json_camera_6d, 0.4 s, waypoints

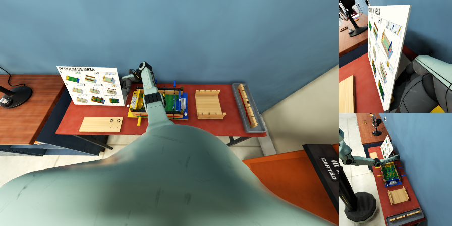R -357 -162 874, -40 88 24, -74 -47 49, 40, tips 19 17 149, 20 100 150, 7 52 90, -13 48 79. Base. Head 10 62. Camera 807, 0 -47 -88
{"arm": {"position": [-0.357, -0.162, 0.874], "rotation": [-0.542, -0.019, -0.840, -0.737, -0.468, 0.487], "gripper": 0.040, "thumb": [0.019, 0.017, 0.149], "index": [0.020, 0.100, 0.150], "middle": [0.007, 0.052, 0.090], "ring": [-0.013, 0.048, 0.079]}, "base": [0.000, 0.000, 0.000], "head": [0.173, 1.083]}

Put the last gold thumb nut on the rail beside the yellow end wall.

{"arm": {"position": [-0.375, -0.120, 0.897], "rotation": [-0.542, -0.019, -0.840, -0.736, -0.472, 0.485], "gripper": 0.031, "thumb": [0.019, 0.021, 0.149], "index": [0.020, 0.090, 0.150], "middle": [0.007, 0.052, 0.090], "ring": [-0.013, 0.048, 0.080]}, "base": [0.000, 0.000, 0.000], "head": [0.174, 1.083]}
